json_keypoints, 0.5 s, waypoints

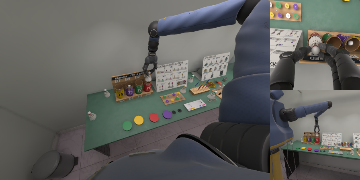R 751 -366 285, 0 0 -100, 0 100 0, 19, tips 0 -22 177, 15 20 178, -15 19 178. Base. Camera 132 -31 815, 63 -20 -75, -30 -95 0
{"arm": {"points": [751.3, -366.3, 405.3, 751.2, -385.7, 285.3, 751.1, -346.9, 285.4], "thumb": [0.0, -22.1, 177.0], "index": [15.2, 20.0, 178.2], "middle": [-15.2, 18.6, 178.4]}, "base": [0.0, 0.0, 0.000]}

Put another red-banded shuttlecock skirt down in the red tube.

{"arm": {"points": [754.7, -368.2, 373.0, 754.6, -380.4, 253.0, 754.6, -356.1, 253.0], "thumb": [0.0, -18.7, 176.0], "index": [15.2, 18.8, 178.0], "middle": [-15.2, 15.5, 177.6]}}
